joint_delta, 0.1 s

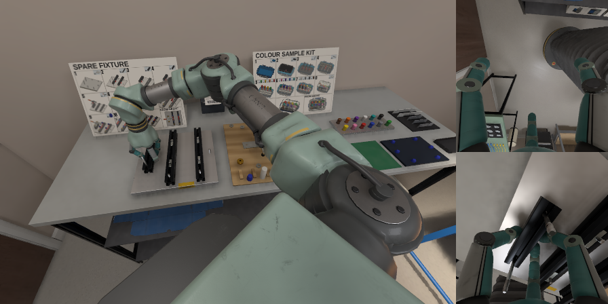R joints 93 22 -109 75 -107 83 -28, 592 -123 39, 4 4 -100, -56 -83 -5, 25, tips 0 -28 147, 12 12 143, -10 12 143. L joints -2 127 24 125 -79 100 -79, 307 334 323, 0 0 -100, 0 -100 0, 142, tips 0 82 147, 71 -41 147, -71 -41 147. Torso joints 379. Base. Head -43 49. Camera 83 -51 551, 48 -45 -75, -68 -74 0

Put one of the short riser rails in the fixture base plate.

R498499499499499498501485t500504499i499498499m501497499 L499501500499500500500500 B500500500
